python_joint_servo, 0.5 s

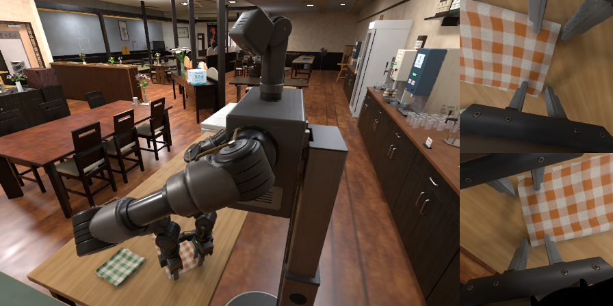R joints 53 -9 -116 89 -63 -48 138, 286 61 19, 18 12 -98, 73 -68 5, 32. L joints 65 16 -124 99 -50 -31 36, 357 137 16, 3 -3 -100, -73 68 -4, 36. Torso joints 916. Base. Camera -3 654 841, 23 -86 -45, -97 -26 0
right.servo_j([0.922, -0.151, -2.028, 1.561, -1.093, -0.829, 2.407])
right.gripper.move(0.032)
left.servo_j([1.139, 0.286, -2.165, 1.735, -0.868, -0.543, 0.623])
left.gripper.move(0.036)
torso.move(0.916)
base.move(0.000, 0.000, 0.000)

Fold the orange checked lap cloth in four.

right.servo_j([0.916, -0.152, -2.035, 1.541, -1.079, -0.833, 2.388])
right.gripper.move(0.023)
left.servo_j([1.127, 0.288, -2.166, 1.719, -0.841, -0.550, 0.596])
left.gripper.move(0.024)
